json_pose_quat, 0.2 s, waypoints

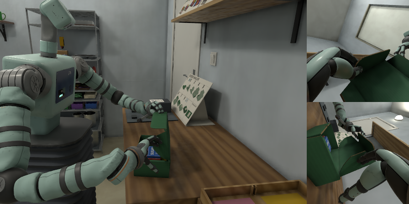R 504 -262 911, 64 43 -63, 5 80 59, 81, tips 12 -11 103, 18 83 105, 3 90 105. L 521 -30 977, 43 -86 -28, 9 35 -93, 0, tips 14 -47 100, 17 -59 105, 4 -58 105. Camera 490 -896 1276, 0 96 -27, 100 1 2
{"right": {"position": [0.504, -0.262, 0.911], "rotation": [0.318, 0.128, 0.895, 0.286], "gripper": 0.081, "thumb": [0.012, -0.011, 0.103], "index": [0.018, 0.083, 0.105], "middle": [0.003, 0.090, 0.105]}, "left": {"position": [0.521, -0.030, 0.977], "rotation": [0.210, -0.089, 0.795, -0.562], "gripper": 0.000, "thumb": [0.014, -0.047, 0.100], "index": [0.017, -0.059, 0.105], "middle": [0.004, -0.058, 0.105]}}

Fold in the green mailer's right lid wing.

{"right": {"position": [0.505, -0.262, 0.910], "rotation": [0.318, 0.128, 0.895, 0.285], "thumb": [0.013, -0.010, 0.103], "index": [0.018, 0.079, 0.107]}, "left": {"position": [0.523, -0.031, 0.972], "rotation": [0.208, -0.091, 0.799, -0.557], "thumb": [0.014, -0.065, 0.088], "index": [0.017, -0.048, 0.102], "middle": [0.004, -0.038, 0.096]}}
